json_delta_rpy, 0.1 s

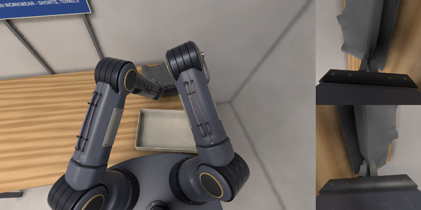R 608 -237 73, 69 0 -73, 73 -1 69, 7. L 610 -57 72, 69 0 -72, -72 1 -69, 6. Base. Head -8 58. Camera 43 -10 778, 52 -7 -85, -14 -99 0

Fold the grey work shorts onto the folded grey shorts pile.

{"right": {"position": {"x": -0.6, "y": -0.2, "z": -0.7}, "grip": 0.05}, "left": {"position": {"x": -0.9, "y": -0.2, "z": -0.7}, "rotation": {"roll": -0.1, "pitch": 0.3, "yaw": 0.0}, "grip": 0.04}}
